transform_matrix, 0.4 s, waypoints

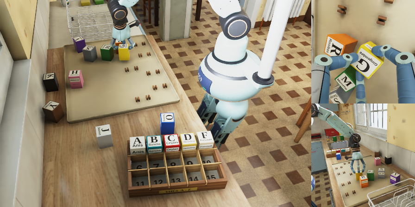R 459 -231 86, -10 -36 -93, 24 90 -37, 39, tips 0 -19 141, 30 9 145, -30 9 145. Base. Camera 623 933 764, -20 -70 -68, -96 28 0
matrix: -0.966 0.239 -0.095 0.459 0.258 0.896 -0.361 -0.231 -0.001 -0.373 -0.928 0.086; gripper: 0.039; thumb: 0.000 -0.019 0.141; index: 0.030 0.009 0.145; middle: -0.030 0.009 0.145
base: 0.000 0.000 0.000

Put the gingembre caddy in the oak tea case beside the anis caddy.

matrix: -0.930 0.337 -0.145 0.460 0.367 0.861 -0.352 -0.181 0.007 -0.381 -0.925 0.145; gripper: 0.024; thumb: 0.000 -0.006 0.134; index: -0.006 -0.004 0.125; middle: 0.006 -0.003 0.125
